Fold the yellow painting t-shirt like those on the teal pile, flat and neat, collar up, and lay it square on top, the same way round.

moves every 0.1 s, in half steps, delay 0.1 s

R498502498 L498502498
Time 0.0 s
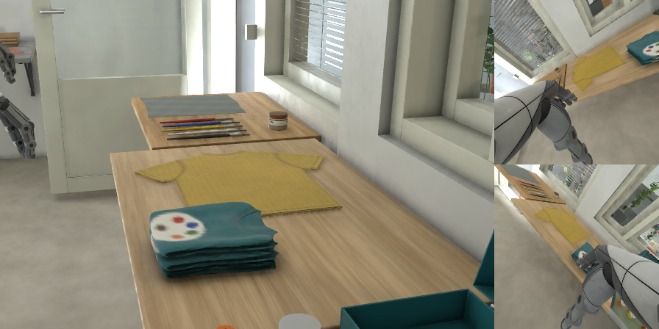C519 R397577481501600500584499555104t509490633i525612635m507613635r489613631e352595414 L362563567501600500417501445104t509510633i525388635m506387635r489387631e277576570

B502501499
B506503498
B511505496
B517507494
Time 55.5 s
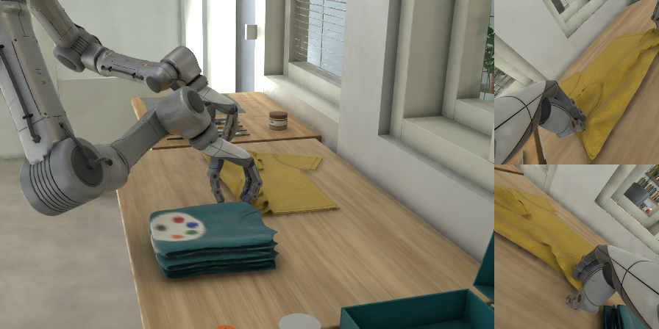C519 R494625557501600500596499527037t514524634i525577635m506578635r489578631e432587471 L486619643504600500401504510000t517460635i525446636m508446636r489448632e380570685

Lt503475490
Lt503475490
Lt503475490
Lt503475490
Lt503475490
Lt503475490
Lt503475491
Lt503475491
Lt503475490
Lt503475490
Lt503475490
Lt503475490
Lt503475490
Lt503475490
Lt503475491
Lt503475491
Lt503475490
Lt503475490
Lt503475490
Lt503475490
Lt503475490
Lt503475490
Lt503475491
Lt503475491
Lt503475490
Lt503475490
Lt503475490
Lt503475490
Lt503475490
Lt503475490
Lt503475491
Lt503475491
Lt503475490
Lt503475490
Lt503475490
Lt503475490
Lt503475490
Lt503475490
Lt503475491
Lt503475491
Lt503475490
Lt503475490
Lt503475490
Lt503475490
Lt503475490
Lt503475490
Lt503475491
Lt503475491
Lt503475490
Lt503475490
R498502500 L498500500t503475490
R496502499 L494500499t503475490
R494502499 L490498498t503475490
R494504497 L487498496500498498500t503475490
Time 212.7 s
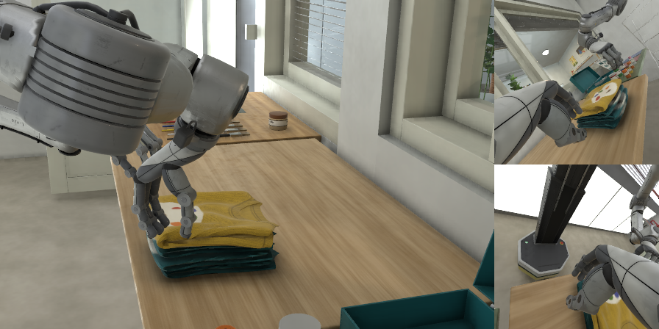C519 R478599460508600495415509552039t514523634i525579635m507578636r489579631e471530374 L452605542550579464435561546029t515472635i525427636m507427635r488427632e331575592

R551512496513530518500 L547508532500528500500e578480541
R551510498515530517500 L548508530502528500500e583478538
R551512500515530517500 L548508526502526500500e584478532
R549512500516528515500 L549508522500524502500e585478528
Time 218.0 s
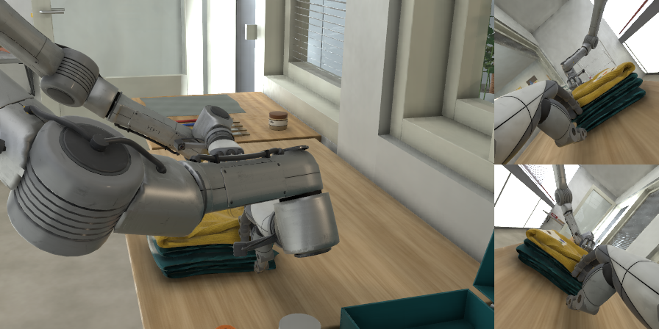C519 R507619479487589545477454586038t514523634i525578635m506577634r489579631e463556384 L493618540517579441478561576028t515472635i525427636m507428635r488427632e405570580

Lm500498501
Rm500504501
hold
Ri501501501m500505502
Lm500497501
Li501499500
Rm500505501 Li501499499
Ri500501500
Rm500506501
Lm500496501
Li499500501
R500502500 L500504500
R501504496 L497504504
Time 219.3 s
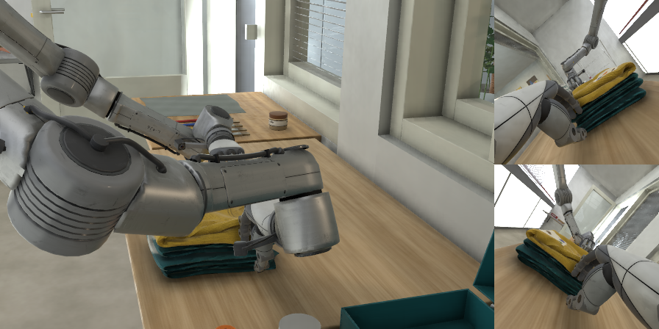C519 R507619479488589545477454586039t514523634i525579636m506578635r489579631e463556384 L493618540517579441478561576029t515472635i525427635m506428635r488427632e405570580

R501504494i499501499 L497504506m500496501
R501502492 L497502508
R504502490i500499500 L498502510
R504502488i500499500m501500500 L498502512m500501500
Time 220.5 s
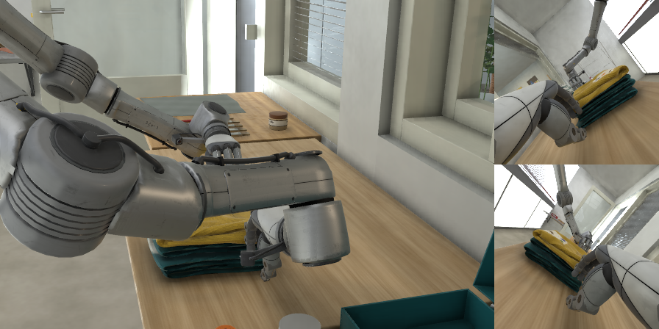C519 R509618470488589545477454586039t514523634i525578635m507579635r489579631e462555380 L491617549517579442478561576029t515472635i524427636m506427636r488427632e404568583

R505486481 L493486519502500500500
R505484483 L495486517504500501500
R502486486 L497488516
R502490488 L498490514
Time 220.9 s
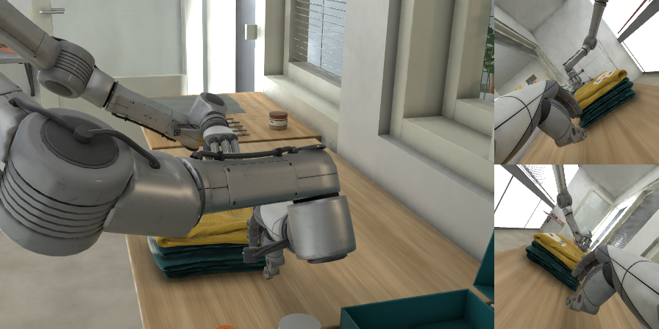C519 R510614466488589544477454586039t514523634i525578635m507579635r489579631e462552376 L489614553516581444478559578029t515472635i524427636m506427636r488427632e401566587

R501494492 L498492510
hold
hold
R500494498t500498500i500502500m500501500r500501500 L499494504502500502500
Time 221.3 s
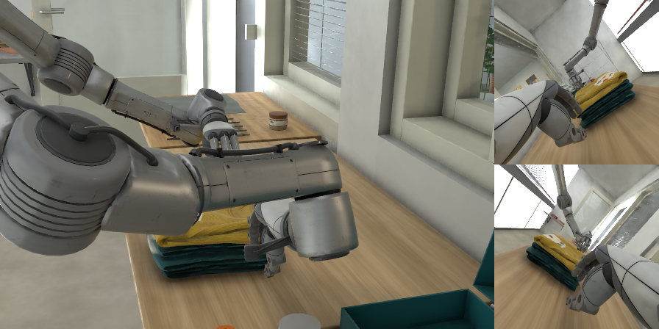C519 R510613465488589544477454586039t514523634i525578635m507579635r489579631e462552375 L489612554516581444478559578029t515472635i524427636m506427636r488427632e400566588

R499484496500502500500t499495500i500505500m500505500r500505500 L496486510502498502500t500503500i500497500m500497500r500496500
R497478491500506500500t499492500i500508500m500508500r500508500 L492480513502496500500t499506500i500493500m500493500r500493500
R496476489498506500500t498490500i500510500m500510500r500510500e504462466 L488480514500494498500t499509500i500490500m500490500r500490500
R494474489498506500500t498489500i500511500m500511500r500511500e504458464 L486476514500492498500t498511500i500489500m500489500r500489500
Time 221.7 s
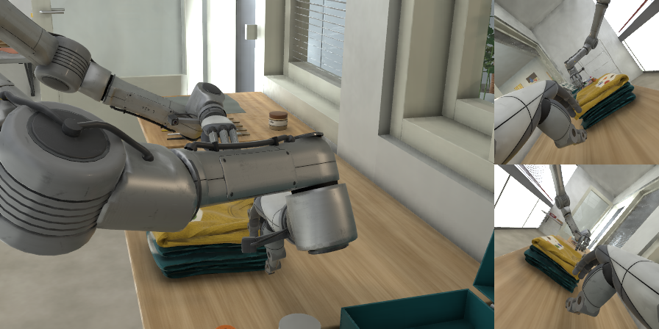C519 R510609464489589544480455587054t513516634i525586635m507586636r489587631e461549371 L488608556517582445475557578041t514477635i524420636m506420636r488420632e396565593

R492472489498508498500t498489500i500511500m500511500r500511500e500458462 L483476517502492500500t498511499i500489499m500489499r500489500
R488468488498508500500t498489500i500511500m500511500r500511500 L481472517502492500500t498512499i500489499m500489499r500489500
R486466486500510500500t498489500i500511500m500511500r500511500 L477470515502490500500t498511500i500489500m500489500r500489500
R485464483500512500500t498489500i500511500m500511500r500511500 L473468514502488500500t498511500i500489500m500489500r500489500
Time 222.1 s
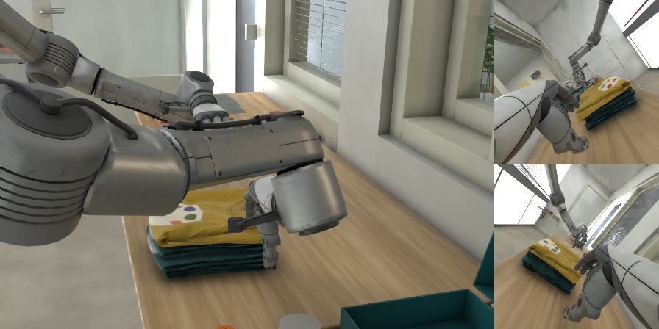C519 R508603461492590543484456588078t511504634i525598635m507598636r489599632e460544365 L485603559520583448471556578065t512489634i525408635m506408635r488408632e390564597

R483464483498512500500t498489500i500508501m500511500r500510500 L469468513502488502500t498511500i500489500m500489500r500489500
R481466483498512500500t499491499i500507500m500509500r500509500 L467468515502488502500t498511500i500489500m500489500r500489500
R479466482498514500500i500505499 L465470515502486500500t498511499i500493501m500489500r500489499e446476536
R477466480498516500500 L462470512504484501500t499508499i500493500m500491500r500491499e440474535
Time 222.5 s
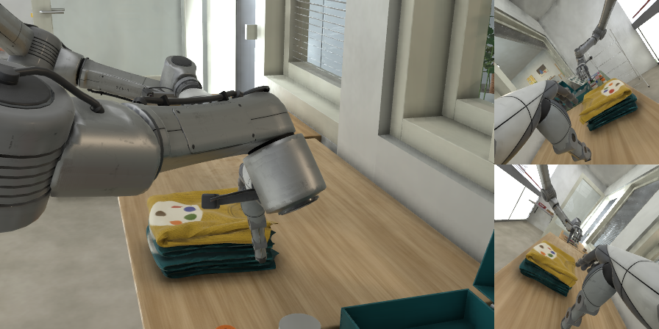C519 R505595457496591542492458590104t509491633i525610636m507611636r489612632e456537356 L478596562523585452462553576094t510504634i525393635m506394636r488394632e378561604

R475466478498516500500 L460470512504484503500i500495500
R470468475496518499500e485416457 L456470509504482503500
R463468476496520499500e481408456 L452470508504482503500
R458470475498520500500e478402460 L448470506504480503500
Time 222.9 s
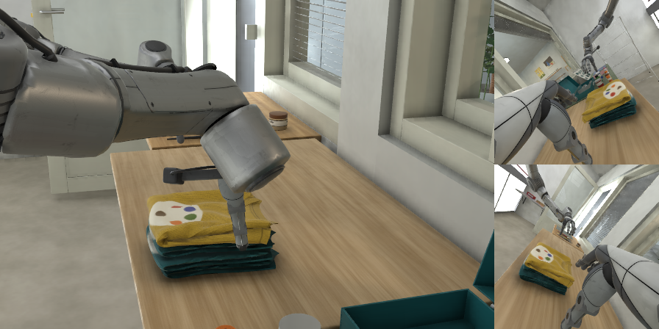C519 R498586452503592539506461592104t509490633i524609636m507613636r489613632e451522345 L468588565528587460450549571104t509510633i525389635m506387636r488387631e360555612

R456474472498520502500e476400464 L445472503504480503500
R460478473498518502500e474416471 L449478500504482503500
R463482480498516500500e466450472 L456482499502484502500
R462484484498514500500e449494465 L460484499502486502500
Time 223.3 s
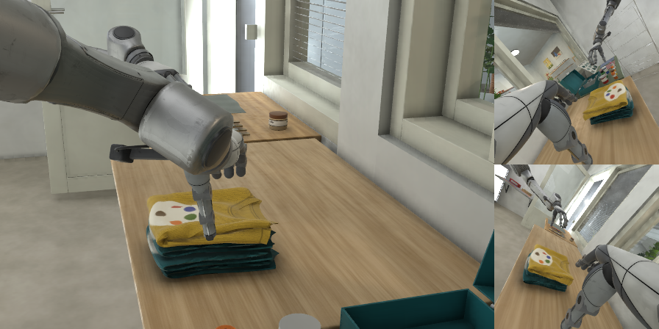C519 R490581446508593537519463591104t509490633i524609636m507613636r489613632e445508338 L458582566532589466439546565104t509510633i525389635m506387636r488387631e346547616

R454484482498518502500 L451482500503484505500
R447482477498522502500 L439478498503480505500
R441482474498524500500 L434480495503478505500
R443484476498524500500 L434482493503478505500
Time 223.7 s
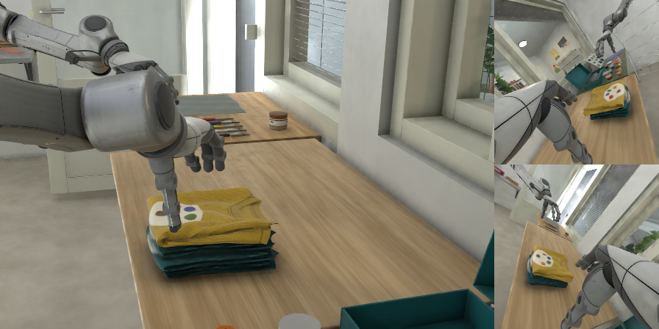C519 R480576442511594534531465588104t509490633i524609636m507613636r489613632e433516331 L448578566533590473430543557104t509510633i525389635m506387636r488387631e336538619

R453488478496522499500e453468476 L442484493503480505500
R459490477496520499500e481414483 L448486494503482505500
R461492479498518502500e498390489 L452490496503484507500
R459492479498516502500e502382498 L452492494503484505500
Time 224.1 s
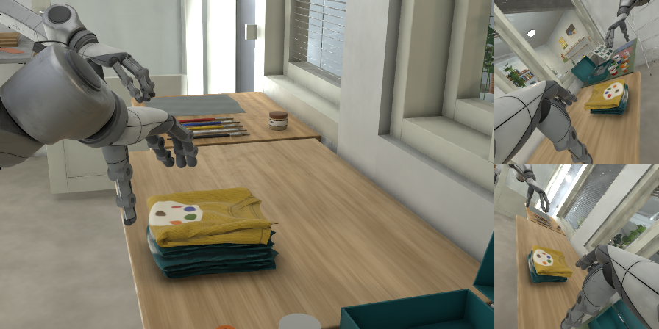C519 R469573438516594529544467583104t509490633i524609636m507613636r489613632e421515326 L435574564533592480421539547104t509510633i525389635m506387636r488387631e327520621

R466494482500514502500e508388503 L461494494501488504500
R478498486500508502500e511404508 L475496494502492502500
R489500490500506502500e509422510 L487500496
R493502495e512426512 L490502496500496502500
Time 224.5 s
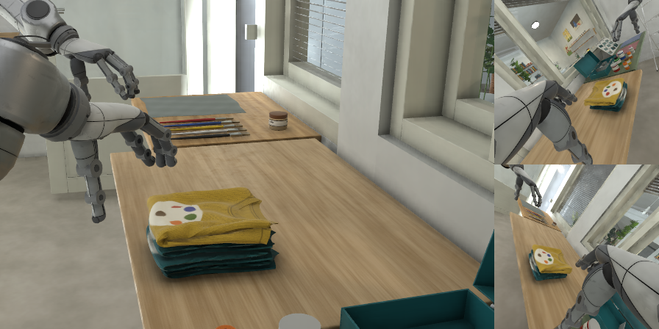C519 R462571435518595527552468579104t509490633i524609636m507613636r489613632e423498326 L427572563533593484416536541104t509510633i525389635m506387636r488387631e324503621

R491500494500504500500e514420514 L490502496500494502500
R491498490500504500500e506422513 L492500497
R495500491
hold
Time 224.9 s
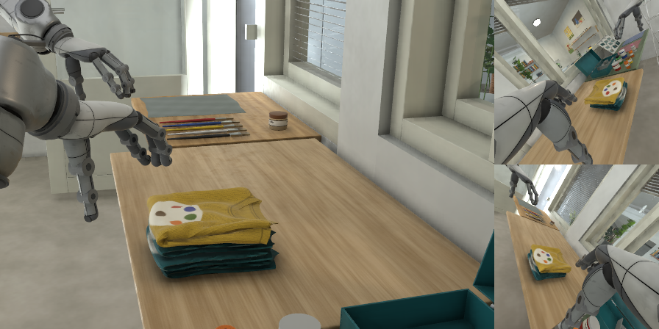C519 R461570434519595527554467578104t509490633i524609636m507613636r489613632e427491329 L425572563532594485415535539104t509510633i525389635m506387636r488387631e324500621

hold
hold
L502504498
L502504498
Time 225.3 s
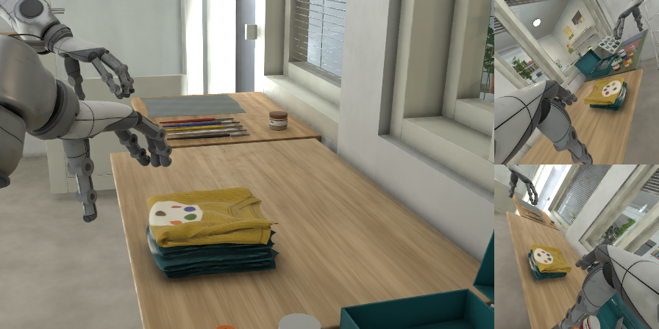C519 R461571434518595527554468578104t509490633i524609636m507613636r489613632e427490329 L425572563532594485415535539104t509510633i525389635m506387636r488387631e324500621

R497504495
R497504493
hold
hold
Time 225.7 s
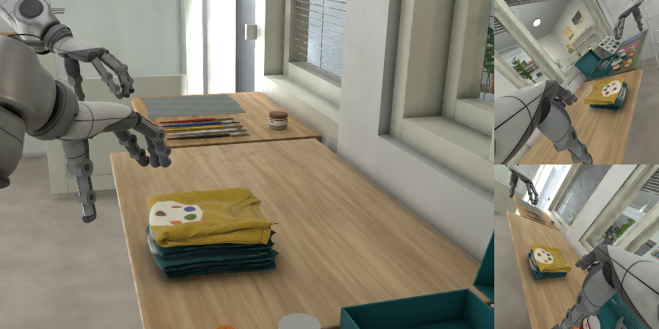C519 R461571434518595527554468578104t509490633i524609636m507613636r489613632e427490329 L425572563532594485415535539104t509510633i525389635m506387636r488387631e323500621

hold
hold
hold
hold
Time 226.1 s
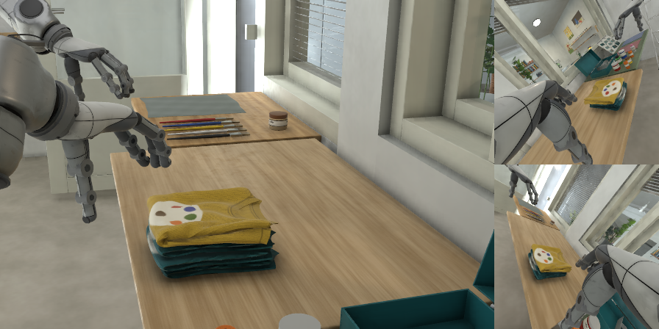C519 R461571434518595527554468578104t509490633i524609636m507613636r489613632e427490329 L425572563532594485415535539104t509510633i525389635m506387636r488387631e323500621

hold
hold
hold
hold
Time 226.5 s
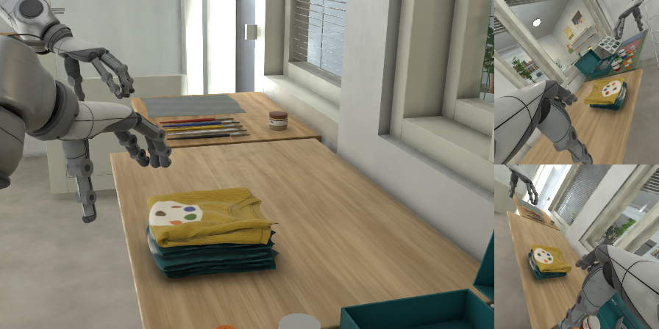C519 R461571434518595527554468578104t509490633i524609636m507613636r489613632e427490329 L425572563532594485415535539104t509510633i525389635m506387636r488387631e323500621

done
